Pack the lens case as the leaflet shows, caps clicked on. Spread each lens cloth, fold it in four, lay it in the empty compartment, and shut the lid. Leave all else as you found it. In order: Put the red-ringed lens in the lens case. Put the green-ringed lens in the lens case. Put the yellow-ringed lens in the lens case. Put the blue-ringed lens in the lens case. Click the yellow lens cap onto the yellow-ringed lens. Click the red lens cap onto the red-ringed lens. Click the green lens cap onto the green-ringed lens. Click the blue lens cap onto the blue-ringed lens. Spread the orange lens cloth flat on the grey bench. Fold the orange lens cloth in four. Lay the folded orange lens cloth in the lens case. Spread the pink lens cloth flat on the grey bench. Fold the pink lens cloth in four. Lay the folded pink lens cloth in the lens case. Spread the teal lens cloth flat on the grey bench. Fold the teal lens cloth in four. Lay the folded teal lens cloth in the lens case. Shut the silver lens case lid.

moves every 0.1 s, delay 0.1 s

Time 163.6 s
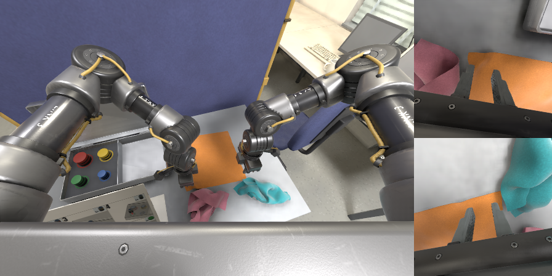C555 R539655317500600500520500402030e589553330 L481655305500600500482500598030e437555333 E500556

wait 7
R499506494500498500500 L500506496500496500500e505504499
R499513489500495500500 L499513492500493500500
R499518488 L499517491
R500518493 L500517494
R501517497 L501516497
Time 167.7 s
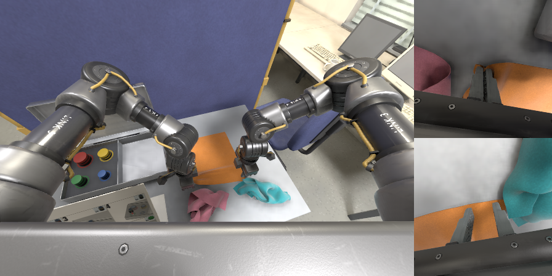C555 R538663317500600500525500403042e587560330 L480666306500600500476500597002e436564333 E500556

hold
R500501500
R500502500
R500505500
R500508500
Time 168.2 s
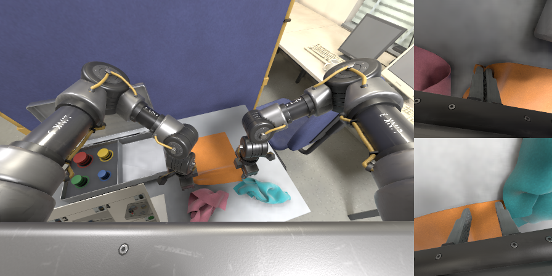C555 R538664317500600500525500403042e587561330 L480666306500600500476500597002e436564333 E500556

R500508500
R499506500
hold
hold
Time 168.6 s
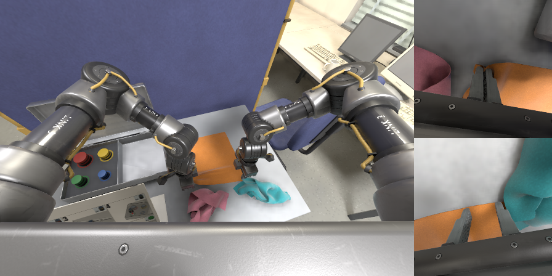C555 R538666317500600500525500403042e587562330 L480666306500600500476500597002e436564333 E500556

R500503501
hold
hold
R500503501500500500492
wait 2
R500503500
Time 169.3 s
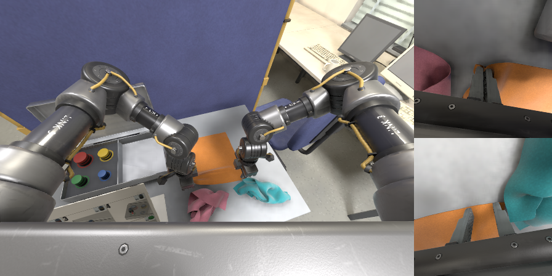C555 R538666317500600500525500403034e587562330 L480666306500600500476500597002e436564333 E500556

R500503500500500500494
hold
hold
hold
R500503500500500500493
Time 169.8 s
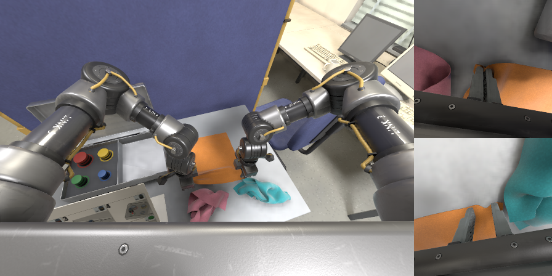C555 R538666317500600500525500403029e587562330 L480666306500600500476500597002e436564333 E500556

hold
hold
hold
R500503501499500500494
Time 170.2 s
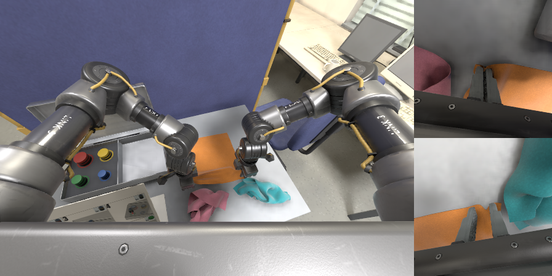C555 R538666317500600500525500403022e587562330 L480666306500600500476500597002e436564333 E500556

hold
hold
hold
R500503500500500500493
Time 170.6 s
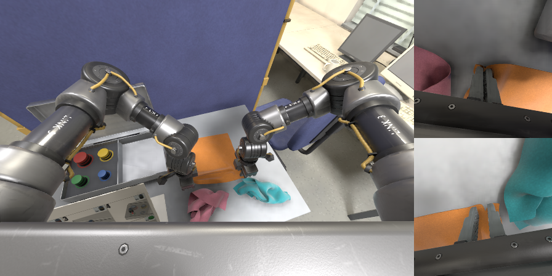C555 R538666317500600500525500403017e587562330 L480666306500600500476500597002e436564333 E500556

hold
hold
hold
R501503500500500499497
R501503500500500499497
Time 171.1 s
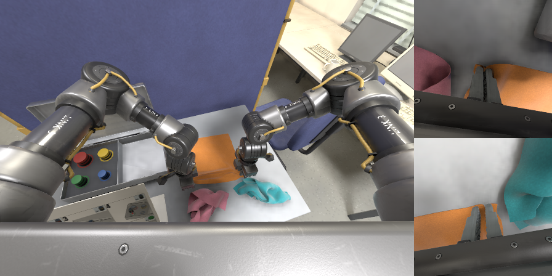C555 R538666317500600500525500403006e587562330 L480666306500600500476500597002e436564333 E500556

hold
hold
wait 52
R500499502499500500500 L499498502
R500495503 L499493504499499500500
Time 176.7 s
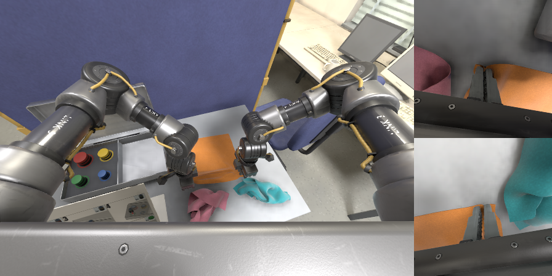C555 R538666317500600500525500403006e587562330 L480666306500600500476500597002e436564333 E500556

R499490505498500500495 L498487506498499500500
R498486505498500499500 L498483507498500499500
R498484506498500499500 L497480508498501499500e491479502
R498483508498500499500 L497479510498500499500
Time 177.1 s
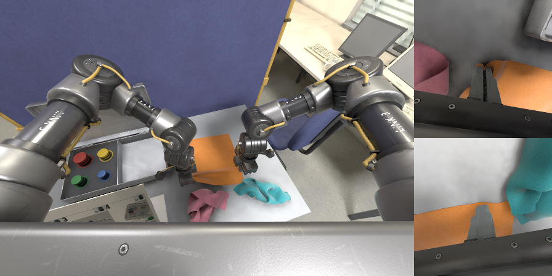C555 R538662318501600498525497403000e587559330 L479661308500600498475502597002e433560333 E500556

R497482511497500499500 L497478513497500499500
R497482514497500499500 L496478516497500499500
R496483516497500499500 L495479519497500499500
R495484517497500499500e493482502 L494480521497500499500
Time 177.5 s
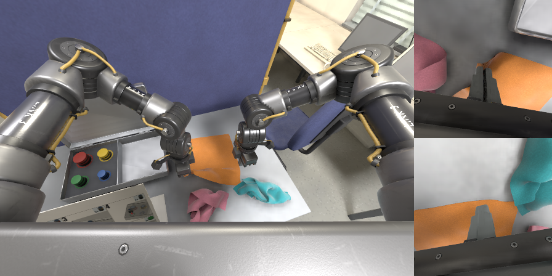C555 R537655323502600494525494403000e586553330 L478652313502600495475506597002e428551333 E500556

R495486518497500499500 L494482524497500499500
R495488520497500499500 L493485525496500499500
R494492522497500499500 L492489527496500499500
R494494524496500499500 L492493529497500499500
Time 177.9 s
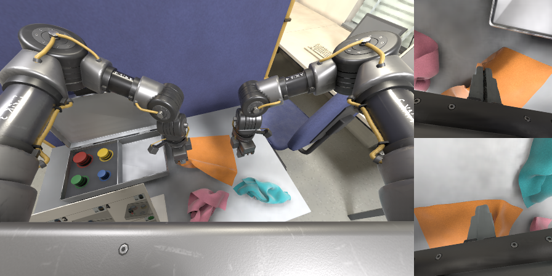C555 R535649330503599490525489404000e584547331 L475645322503599490476510596002e422545333 E500556

R494498524496500499500 L492497530497500499500e493493499
R494500522497500499500 L492501528497500499500
R496501514 L495502519
L498502507
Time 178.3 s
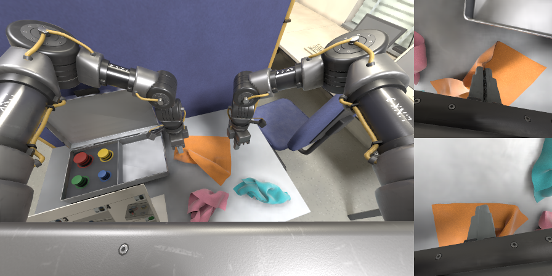C555 R532649339505599485524484404000e577547332 L472645334504599485476515596002e419543332 E500556

R500500500500500500500
hold
hold
hold
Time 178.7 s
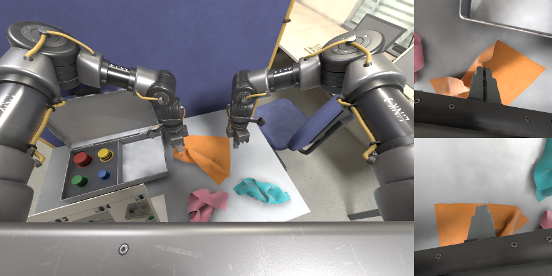C555 R532649340505599485524484404000e577547332 L472645334504599486476515596002e418543332 E500556

R498501497501504500525
R495501492502508500540
R493502485504512500540
R491502480505516500530
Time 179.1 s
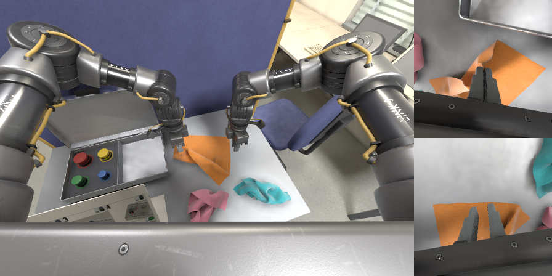C555 R531650337503599487516487402032e578548332 L472645334504599486476515596002e419543332 E500556

R489503478505518500500
R488503478505518500500
R488503479505518500500
R489503478505518500500
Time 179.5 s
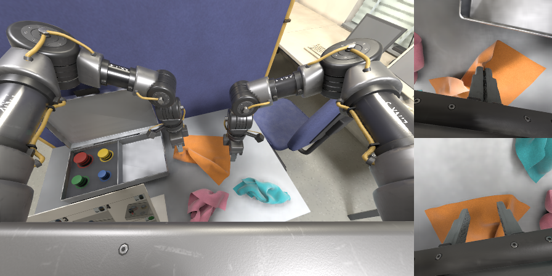C555 R527651330501600493495493400047e579551332 L472645334504599486476515596002e418543332 E500556

R489504479505518500500
R489504479504519500500e487508501
R489506480503519500500e485509501
R489509480501519500500e486510501
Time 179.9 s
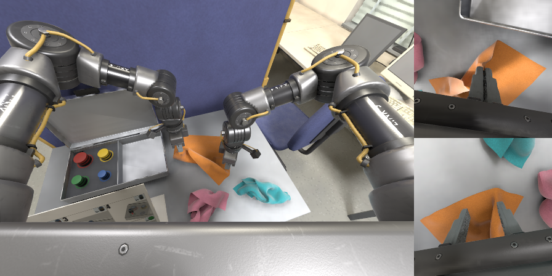C555 R522652321500600500467500406047e574555332 L472645334504599486476515596002e418543332 E500556

R489512481500519500500
R488513482500519500500
R488514482500519500500
R488513483500518500500
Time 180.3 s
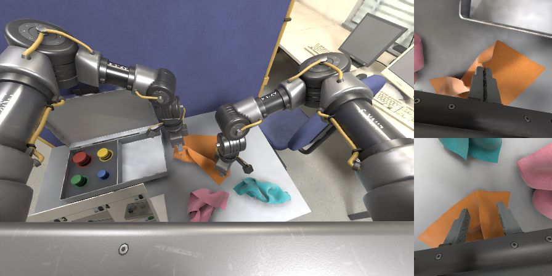C555 R517656314500600500444500417047e568560332 L472644334504599486476515596002e418542332 E500556

R491510487500514500500
R494507492500509500500
R498509496500504500500
R500513498
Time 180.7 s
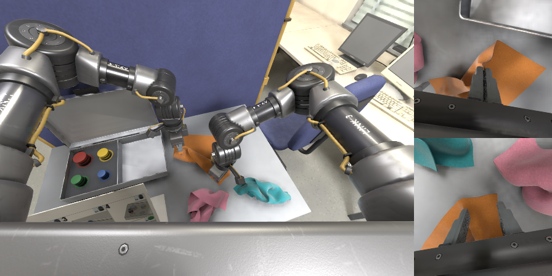C555 R515660310500600500433500426047e565564332 L472644334504599486476515596002e419543332 E500556

R500514499
R500512499500500500500
R500508500
R500506500
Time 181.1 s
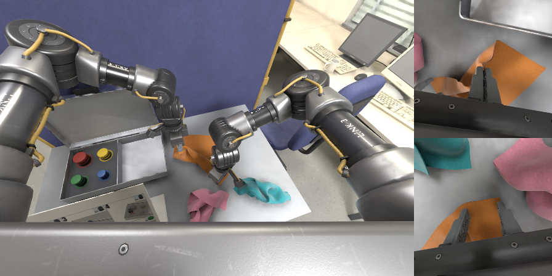C555 R515665310501600500433500426047e564568331 L472644334504599486476515596002e418543332 E500556

hold
hold
hold
R500502500500500500492
hold
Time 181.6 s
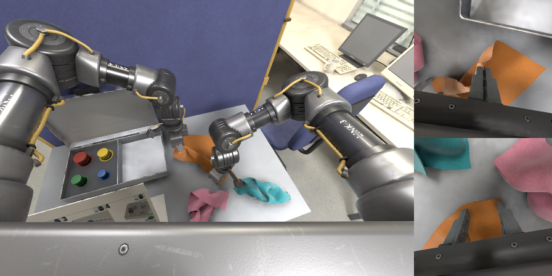C555 R515665310501600500433501426047e564569331 L472644334504599486476515596002e418543332 E500556

hold
hold
R500502500499500501495
hold
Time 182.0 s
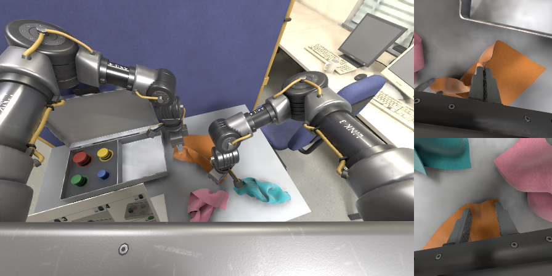C555 R515665310500600500433501426035e565569331 L472644334504599486476515596002e418543332 E500556

hold
hold
R500502499500500500493
hold
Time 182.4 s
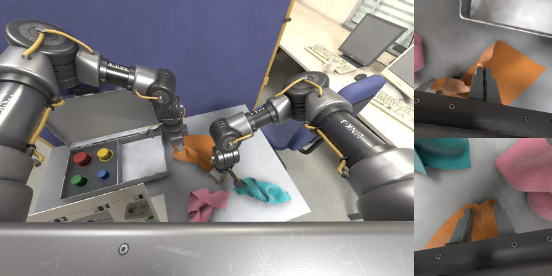C555 R515665310500600501432500426028e565569331 L472644334504599486476515596002e418543332 E500556

hold
R500502499499500500500
hold
hold
R500502499499500500493
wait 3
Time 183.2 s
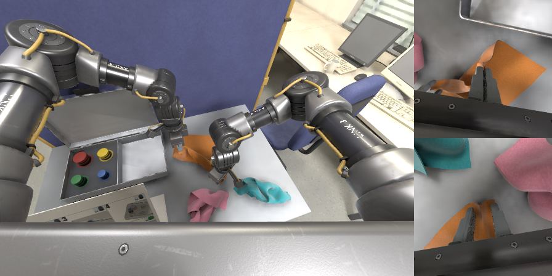C555 R515665310500600500432501426021e565569331 L472644334504599486476515596002e418543332 E500556

R500502499500500500494
hold
hold
hold
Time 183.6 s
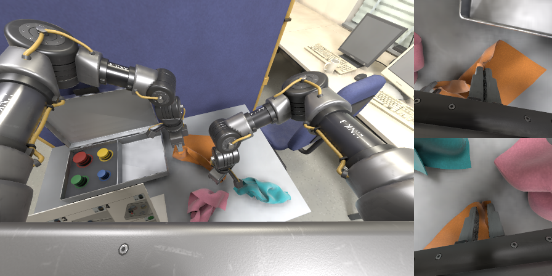C555 R515665310501600501432501426016e564569331 L472644334504599486476515596002e418543332 E500556

R500501499499500500494
hold
hold
hold
R500502499499500500496
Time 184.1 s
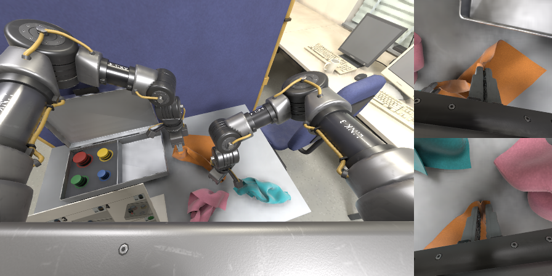C555 R515665310501600500432501426010e564569331 L472644334504599486476515596002e418543332 E500556

hold
R500502499500500500504
hold
R500502499500500500495
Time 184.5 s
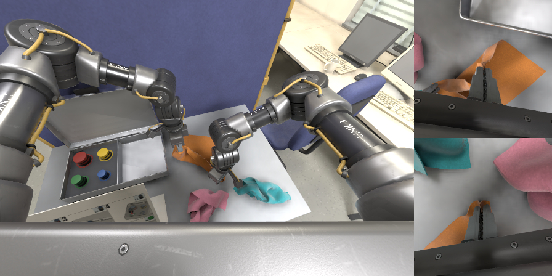C555 R515665310501600500432501426003e564569331 L472644334504599486476515596002e418543332 E500556

hold
hold
hold
hold
hold
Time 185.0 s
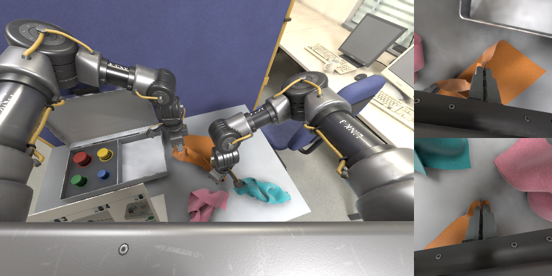C555 R515665310501600501432501427002e564569331 L472644334504599486476515596002e418543332 E500556

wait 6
R501499501499498500500
R502496502499496500500
R504492504499493500500
R505489504500491500500
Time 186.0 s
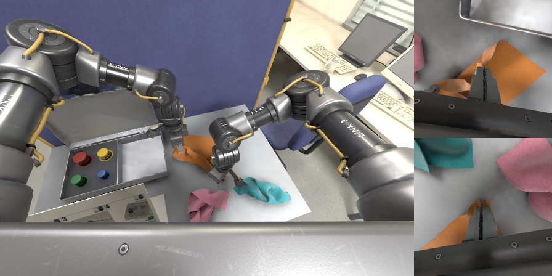C555 R515664310501600500435500424002e565568331 L472644334504599486476515596002e418543332 E500556

R505487505500490500500
R505487505500490500500
R504489504500492500500
R503493503500495500500
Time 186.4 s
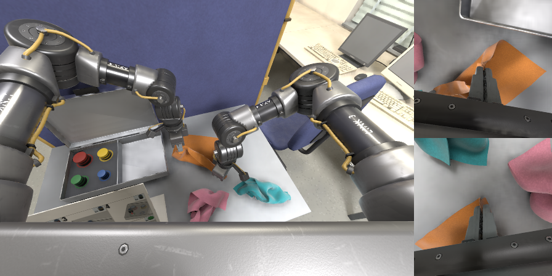C555 R517659312500600500446500416002e568563332 L472644334504599486476515596002e418542332 E500556

hold
hold
hold
R501499500500499500500e499497500
R501497503500497500500e501493501 L496500500500501501500
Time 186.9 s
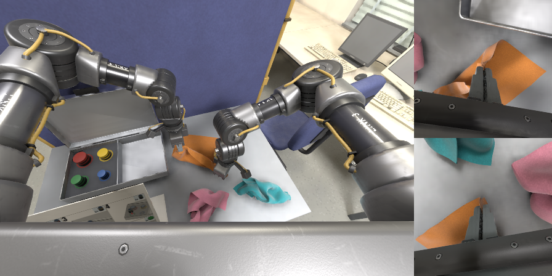C555 R518658313500600500447500415002e568562332 L472644334504599486476515596002e418542332 E500556

R501493507500493500500 L492500501501502501500
R502489512500489500500 L485500502502503502500
R502485515500486500500 L481500502503503502500
R503484517500484500500 L479501503503504503500
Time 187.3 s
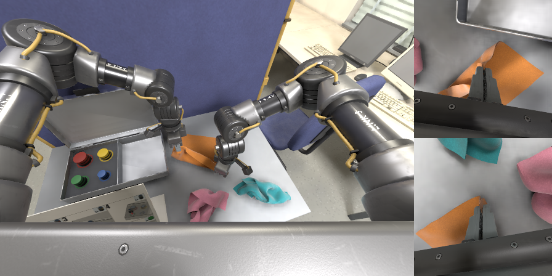C555 R518656315500600500455500411002e569559332 L469645335503599487478513597002e417542332 E500556

R503484518500484500500 L480501504503504503500
R503488518497487501500 L485501507502504502500
R504492519495490501500 L490502511500503502500
R506498520493493501500 L494504516
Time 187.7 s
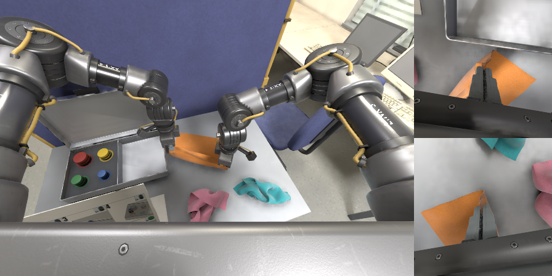C555 R519650323499600498475498403002e573553333 L462645337499600490483509598002e414541331 E500556

R506501521491494501500 L498506518498501502500
R507504522490496501500 L499507520497501501500
R506505521490496501500 L500508520
R506508519490498501500 L500510520498500501500e516506503
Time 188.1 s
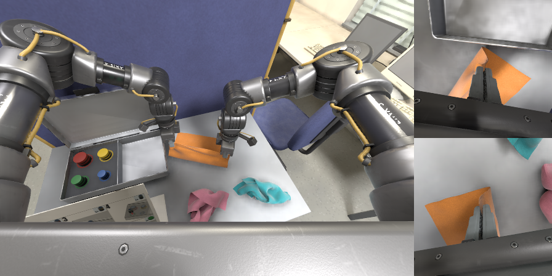C555 R520650331497599487483486402002e575553332 L462647343499599487485513598002e417544332 E500556

R505510517489499501500 L500513520498500502500
R506512517489500500500 L501514520498500502500
R506513516489500500500 L501515519
R505511512492500500500 L500512515499499501500
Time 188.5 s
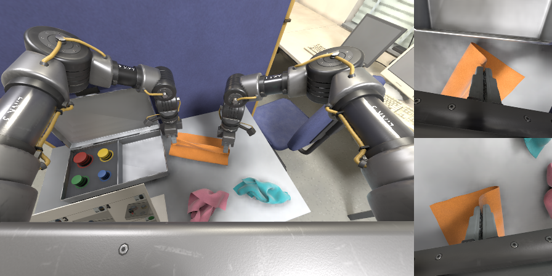C555 R521653338495597474485474405002e573556332 L463652350498599484486515598002e423547333 E500556

R504508507494500500500 L499508510
R504504503 L498503505
L498501502
hold
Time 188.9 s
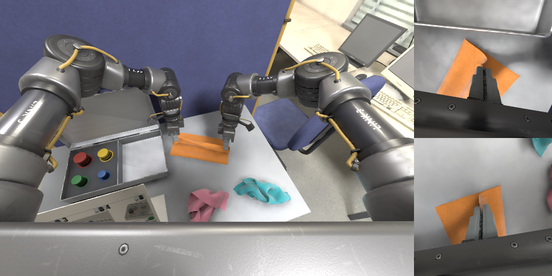C555 R522656342494594466486466407002e568558332 L464655354498599483485516598002e427550333 E500556

hold
hold
hold
R503503500501500498500 L498502502
R503505501502500498500 L498504504
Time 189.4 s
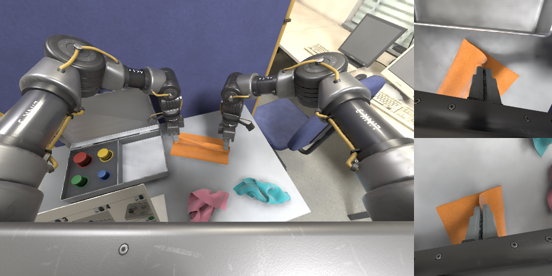C555 R522656342494594467486466407002e568558332 L464655354498599483485516598002e427550333 E500556

R503507503504500498500 L498507508501500501500e504509500
R503508505506501498500 L498509510e503514499
R503510506506501498500 L498511511502500501500
R502510506506500498500 L498511510
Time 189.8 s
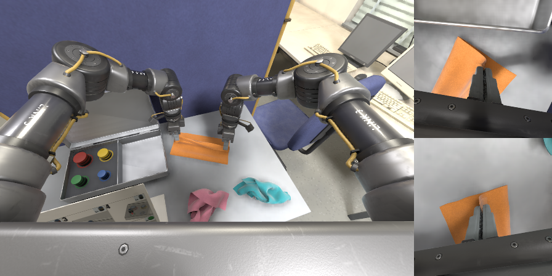C555 R522658343495596472485472405002e569559332 L464658357498599484486516598002e428553333 E500556

R503510506507500498500 L499510511502499501500
R503509506507500497500e498500500 L499510510
R503508504505501498500e499500500 L499508509
R502506502503500498500 L498506506501500500500
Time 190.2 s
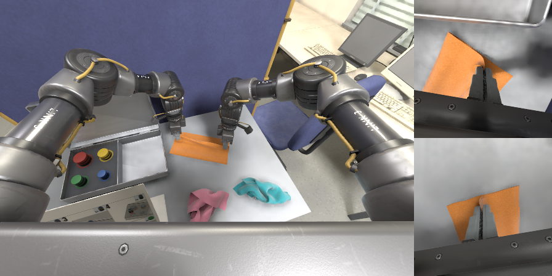C555 R522661346496598481485480403002e569560332 L464662361498599485485514598002e431557333 E500556

R502504501 L498503503
hold
hold
hold
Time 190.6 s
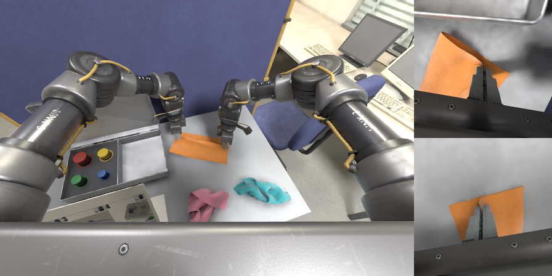C555 R522663347497598483485482403002e568560332 L465663362498599486485514598002e432558333 E500556

R503500499500501499514 L498500501501499501514
R503500500500501499523 L498500502501499501522
R503500501 L498499503
R501500502500500500529 L500499503500500500528
R500499502 L501498503
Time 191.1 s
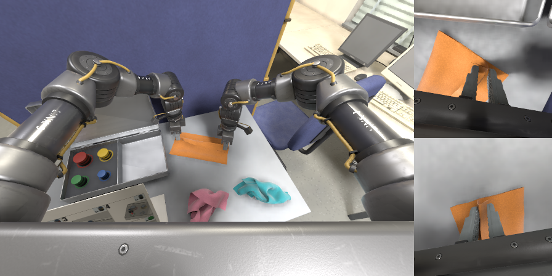C555 R523663347497598483484482403029e568560332 L464663362498599487485513598031e432558333 E500556

R500499502500500500514 L501499502500500500513
R501499502 L501499503
R501499502 L501499502
hold
